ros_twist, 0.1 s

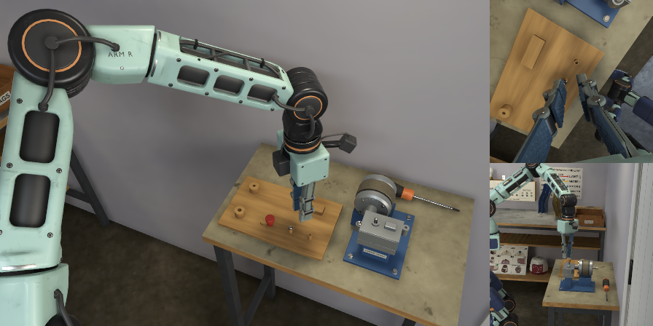R 437 -300 101, 0 -2 -100, -89 -46 1, 20. Base. Camera -95 -310 773, 69 15 -71, 14 -99 -8

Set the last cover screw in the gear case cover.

twist: {linear: {x: 0.013, y: 0.073, z: -0.114}, angular: {x: 0.01, y: -0.01, z: -1.12}}
gripper: {position: 0.020}
cmd_vel: {linear: {x: 0.000, y: 0.000}, angular: {z: 0.00}}
